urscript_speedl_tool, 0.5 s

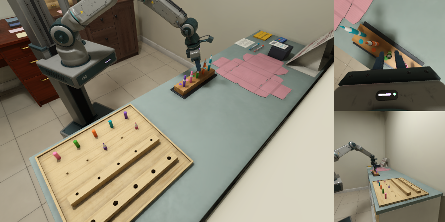R 188 542 840, 34 94 -3, -10 0 -99, 28. Camera 657, 1 73 68, 100 -2 0

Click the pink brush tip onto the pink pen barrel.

speedl(in_tool([0.016, 0.000, -0.043, 0.00, 0.00, 0.00]), a=5)
rq_move(189)
